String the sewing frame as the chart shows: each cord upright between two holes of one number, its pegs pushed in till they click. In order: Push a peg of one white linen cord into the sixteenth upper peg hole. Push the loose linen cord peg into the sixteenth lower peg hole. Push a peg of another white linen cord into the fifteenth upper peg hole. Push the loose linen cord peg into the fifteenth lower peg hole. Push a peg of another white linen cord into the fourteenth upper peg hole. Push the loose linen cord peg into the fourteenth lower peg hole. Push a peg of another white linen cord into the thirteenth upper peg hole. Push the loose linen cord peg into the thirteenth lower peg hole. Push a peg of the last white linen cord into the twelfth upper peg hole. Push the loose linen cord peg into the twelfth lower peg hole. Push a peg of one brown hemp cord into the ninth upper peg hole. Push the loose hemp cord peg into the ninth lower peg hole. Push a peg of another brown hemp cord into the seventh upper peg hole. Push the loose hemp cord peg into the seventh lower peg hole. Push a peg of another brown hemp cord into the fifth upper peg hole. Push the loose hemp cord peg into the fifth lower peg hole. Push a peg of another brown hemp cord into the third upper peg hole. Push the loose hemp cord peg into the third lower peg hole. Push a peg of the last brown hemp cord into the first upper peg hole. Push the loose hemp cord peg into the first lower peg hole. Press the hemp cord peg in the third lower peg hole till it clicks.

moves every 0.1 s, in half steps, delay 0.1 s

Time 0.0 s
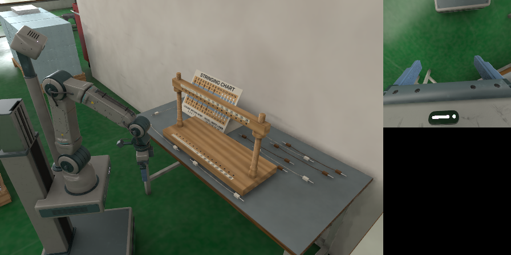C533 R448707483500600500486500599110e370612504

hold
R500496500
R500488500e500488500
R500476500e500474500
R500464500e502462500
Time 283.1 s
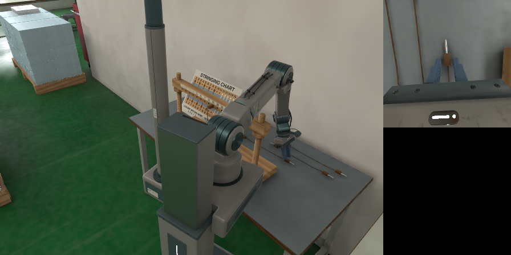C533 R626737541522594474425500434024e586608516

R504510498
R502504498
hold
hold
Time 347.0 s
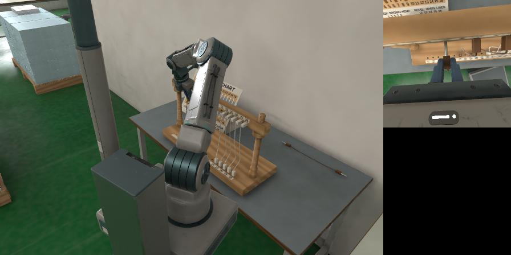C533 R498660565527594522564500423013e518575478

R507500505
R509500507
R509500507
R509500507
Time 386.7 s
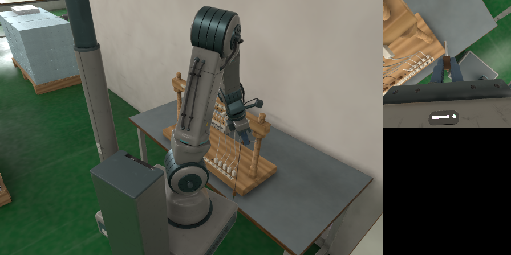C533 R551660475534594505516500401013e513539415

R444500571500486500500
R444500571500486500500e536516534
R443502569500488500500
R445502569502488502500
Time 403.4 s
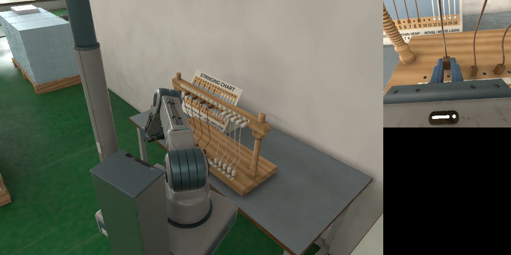C533 R488717576573534560564499423013e475627497

R500508500
R500508500
R500508500
R500510500
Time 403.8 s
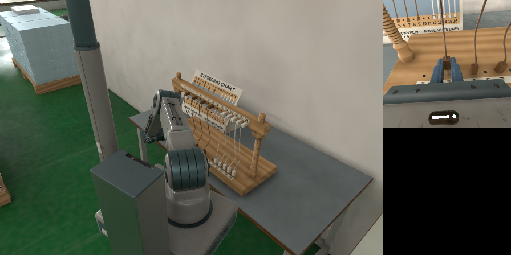C533 R488719576573534560564499423013e475628497

R500512498
R500512498
R500510498
R500512498
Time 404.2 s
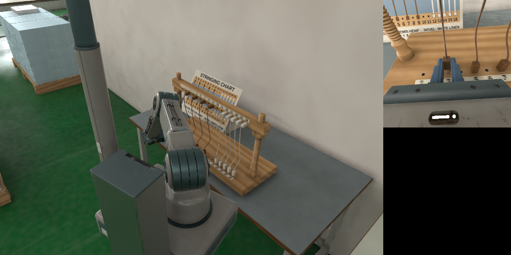C533 R488721576573534560564499423013e474631497

R502514498
R502514498
R500512498
R500514498
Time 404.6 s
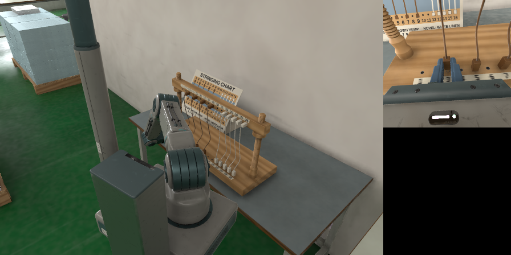C533 R488723576573533560564499423013e474633497

R500516498
R500518498
R500516498e506512501
Re508512501
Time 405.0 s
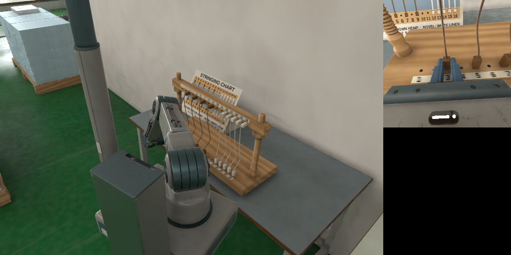C533 R488725576573533560564499423013e474635497

R502508498
hold
R502502498
R500498498
R500496498
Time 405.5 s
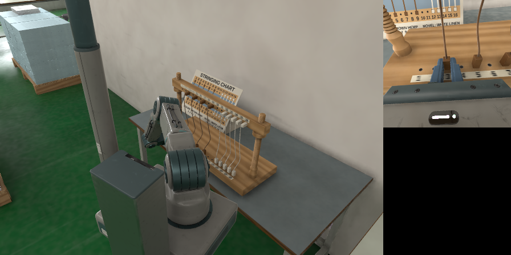C533 R488725576573533560564499423013e475635497

hold
hold
R500498498
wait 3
R502502498
hold
R502504498
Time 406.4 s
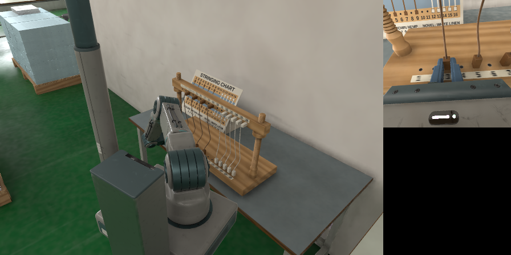C533 R488725576573534560564499423013e475635497

R500504498
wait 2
R500502498
R500500498
hold
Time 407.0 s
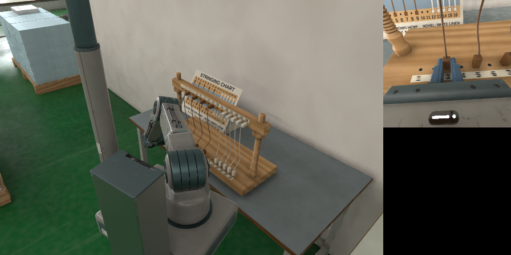C533 R488725576573533560564499423013e474635497

hold
R500500498500500500515
R502500498500500500506
hold
hold
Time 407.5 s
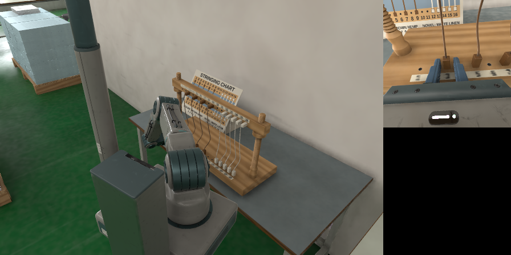C533 R488726576573533560564499423019e474635497

hold
hold
R498498500
R496498496
R491496493
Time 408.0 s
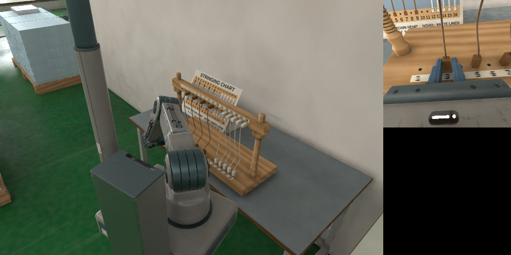C533 R488725576573534560564499423019e475635497

R485492490
R480488484498502502500
R479484476496504502500
R481478470495508507500
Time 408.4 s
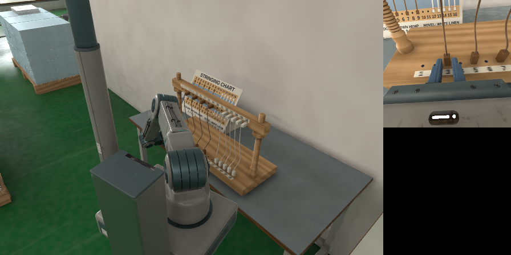C533 R485724573573535559563499423019e473633496

R482472462493514513500
R485464455490520519500
R488458451486522522500e532434500
R492454451487526524500
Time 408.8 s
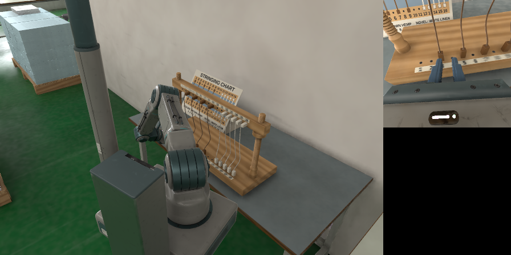C533 R481717565574546549555500416019e474623496

R501452452489528523500
R505452455492530521500
R511454456496532521500
R516454460496534521500
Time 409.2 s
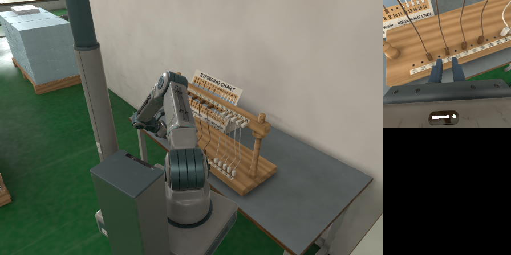C533 R481707555574560531537502407019e481610495

R516450462496534519500
R514448462496534519500
R514450460498534518500e547458485
R514450462498534518500
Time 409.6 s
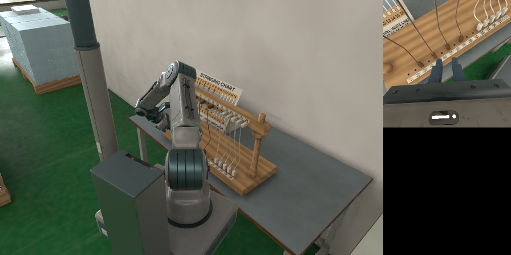C533 R484697547570571512514503401019e489599493

R514450462498534518500
R512450464498534518500
R514452462498534518500
R516454460498534518500
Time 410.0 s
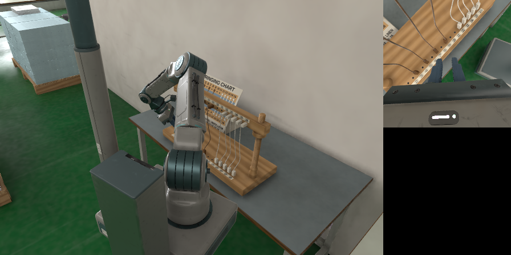C533 R487685538559581494486502401019e501588488

R518458460500534516500
R521462457502534514500
R527466455503536512500
R531466452505538509500e544458465
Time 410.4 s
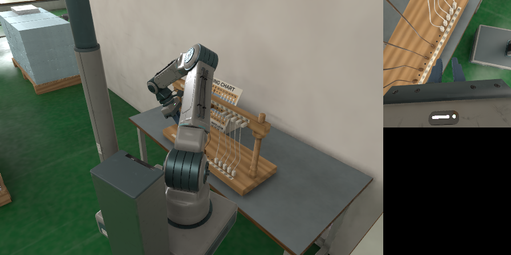C533 R491677529547586482462501408019e510579482

R533466450505538508500e544458461
R533466450507536505500e539456455
R533466450507536507500e535456450
R533466450505536508500
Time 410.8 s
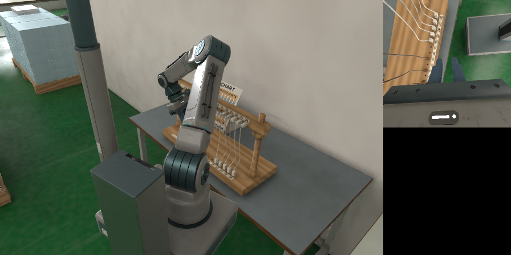C533 R497671520538589476442503419019e516572475

R533468450505536508500
R533468450505536508500
R533466450507538507500
R535464450507538507500
